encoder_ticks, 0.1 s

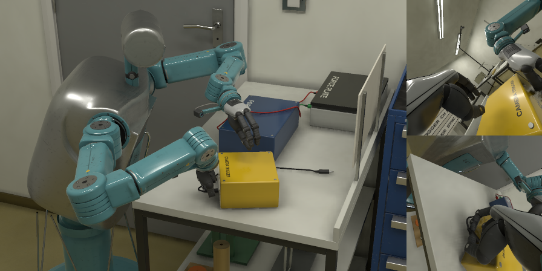R joints 114 85 -76 125 124 -72 -66, 453 -273 24, 27 4 -96, -19 98 -1, 0, tips 19 35 106, 26 55 108, 7 44 64. L joints 125 11 -88 109 31 -42 68, 544 -189 132, 42 -50 -75, -32 69 -64, 24, tips 15 -27 124, 21 -66 125, 4 -66 125. Torso joints 70. Base. Camera 635 -1797 929, -12 89 -43, 99 13 -2
3346,3013,1184,3470,3462,1229,1291,0,19,35,106,26,55,108,7,44,64,3468,2172,1045,3285,2404,1566,2823,24,15,-27,124,21,-66,125,4,-66,125,70,0,0,2048

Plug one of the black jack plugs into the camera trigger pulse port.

3343,3007,1183,3464,3460,1228,1288,0,19,48,100,21,45,101,6,45,62,3467,2173,1045,3284,2404,1567,2823,24,15,-27,124,21,-67,125,4,-66,125,70,0,0,2048
